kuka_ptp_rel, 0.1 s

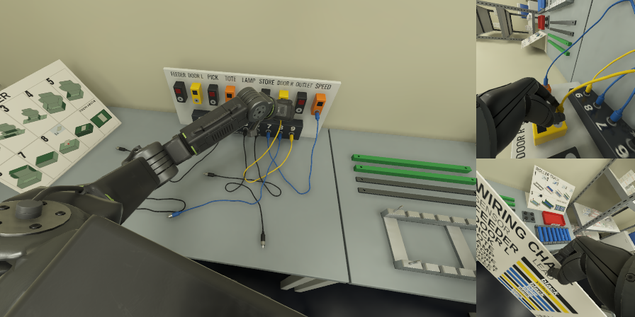R joints 42 113 -44 66 108 -72 -7, 288 -727 1273, -16 11 -98, 83 -52 -19, 0, tips 12 34 104, 17 43 105, 3 43 104, -10 41 102, -23 41 92. L joints 42 23 -42 81 41 -46 -55, 669 99 1031, 67 18 -72, -26 97 0, 2, tips 12 -28 105, 13 -50 106, 6 -37 55, -8 -35 48, -18 -35 44. Torso joints 873. Base. Head 23 54. Camera 120 25 1533, 53 23 -81, 39 -92 0

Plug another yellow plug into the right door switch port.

L: PTP_REL {A1 0.31, A2 -0.15, A3 -0.04, A4 -0.51, A5 0.27, A6 0.08, A7 -0.29}
L: GRIP(0.0)
